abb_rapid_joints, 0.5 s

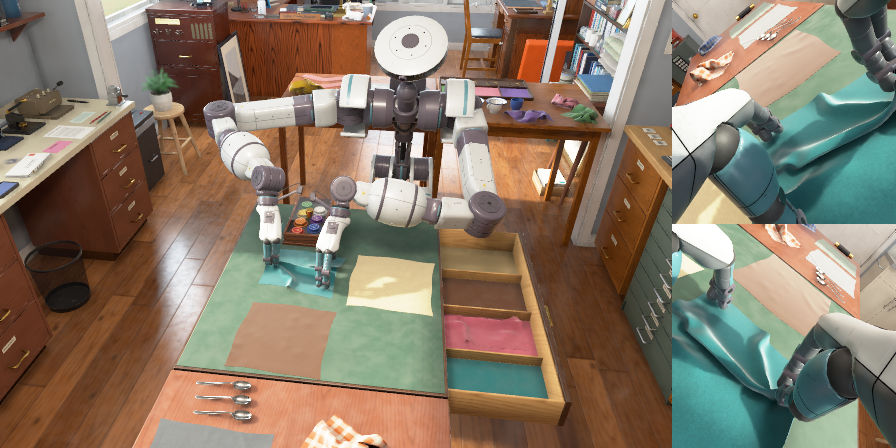R joints 111 78 -84 119 61 -57 43, 686 -371 842, -1 0 -100, 99 12 -1, 0, tips 22 57 150, 25 74 154, 6 65 151. L joints 104 11 -79 104 34 -95 78, 696 -201 826, 1 0 -100, -100 10 -1, 119, tips 22 14 152, 30 -130 153, 6 -129 154. Torso joints 326. Base. Camera 1984 13 1849, -83 -12 -55, -14 99 0
T_ROB_R: MoveAbsJ [110.8,77.8,-83.7,119.4,60.6,-56.9,42.9], vmax, fine, tool0;
T_ROB_R: g_MoveTo 0.0;
T_ROB_R: Set_thumb [21.6,57.3,150.0];
T_ROB_R: Set_index [24.9,73.8,154.5];
T_ROB_R: Set_middle [5.5,65.4,151.1];
T_ROB_L: MoveAbsJ [103.5,10.6,-78.6,103.6,34.3,-95.3,77.8], vmax, fine, tool0;
T_ROB_L: g_MoveTo 119.0;
T_ROB_L: Set_thumb [21.6,13.5,151.6];
T_ROB_L: Set_index [30.4,-130.0,153.4];
T_ROB_L: Set_middle [6.4,-129.3,154.3];
Set_torso [325.6];
Set_base [0.0,0.0,0.0];

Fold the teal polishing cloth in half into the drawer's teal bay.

T_ROB_R: Set_thumb [26.6,83.7,136.6];
T_ROB_R: Set_index [28.6,47.5,143.7];
T_ROB_R: Set_middle [6.8,60.9,149.1];
T_ROB_L: MoveAbsJ [103.9,10.8,-78.2,103.5,35.6,-94.8,77.4], vmax, fine, tool0;
T_ROB_L: g_MoveTo 115.0;
T_ROB_L: Set_thumb [21.6,4.5,153.6];
T_ROB_L: Set_index [29.4,-123.0,154.4];
T_ROB_L: Set_middle [6.3,-126.3,154.4];
Set_base [0.0,0.1,0.0];
